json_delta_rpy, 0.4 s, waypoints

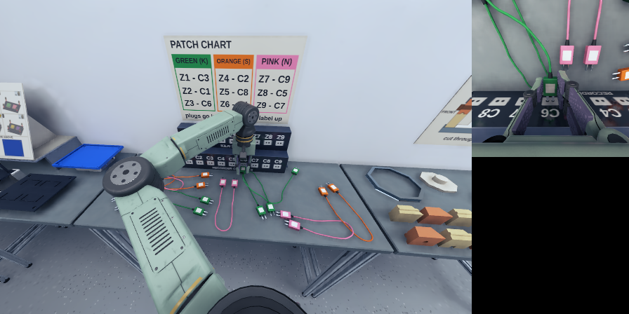R 716 143 903, 0 0 -100, -21 98 0, 24. Base. Camera 238 26 1360, 75 23 -62, 30 -95 0

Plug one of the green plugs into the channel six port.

{"arm": {"position": {"x": 17.0, "y": 3.4, "z": -0.3}, "rotation": {"roll": 0.1, "pitch": -0.1, "yaw": 0.0}, "grip": 0.00}, "base": {"forward": -0.1, "left": -0.3, "turn_left": 0.0}}
